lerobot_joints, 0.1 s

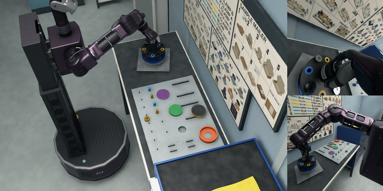R joints 111 -12 -127 80 -89 79 -49, 515 80 151, 0 0 -100, 72 -69 0, 61, tips 13 3 105, 20 76 106, 5 76 106, -8 34 53, -18 33 49. Torso joints 592. Base. Camera 129 -1400 1577, 12 61 -78, 96 -28 -7
{"j1.pos": 111.4, "j2.pos": -12.1, "j3.pos": -126.9, "j4.pos": 79.9, "j5.pos": -89.4, "j6.pos": 78.7, "j7.pos": -48.9, "grip.pos": 75, "thumb_x.pos": 12.5, "thumb_y.pos": 2.6, "thumb_z.pos": 104.7, "index_x.pos": 19.7, "index_y.pos": 75.9, "index_z.pos": 105.6, "middle_x.pos": 5.1, "middle_y.pos": 76.0, "middle_z.pos": 105.6, "ring_x.pos": -8.3, "ring_y.pos": 33.6, "ring_z.pos": 53.3, "little_x.pos": -17.6, "little_y.pos": 32.5, "little_z.pos": 49.3, "t1.pos": 592.3, "forward.pos": 0.0, "left.pos": 0.0, "turn_left.pos": 0.0}

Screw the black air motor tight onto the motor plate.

{"j1.pos": 108.5, "j2.pos": -1.9, "j3.pos": -120.2, "j4.pos": 92.1, "j5.pos": -107.4, "j6.pos": 73.6, "j7.pos": -61.4, "grip.pos": 75, "thumb_x.pos": 12.6, "thumb_y.pos": 2.8, "thumb_z.pos": 104.8, "index_x.pos": 19.6, "index_y.pos": 76.0, "index_z.pos": 105.6, "middle_x.pos": 5.0, "middle_y.pos": 76.8, "middle_z.pos": 105.6, "ring_x.pos": -8.3, "ring_y.pos": 33.6, "ring_z.pos": 54.0, "little_x.pos": -17.6, "little_y.pos": 33.2, "little_z.pos": 49.1, "t1.pos": 593.1, "forward.pos": 0.0, "left.pos": 0.0, "turn_left.pos": 0.0}
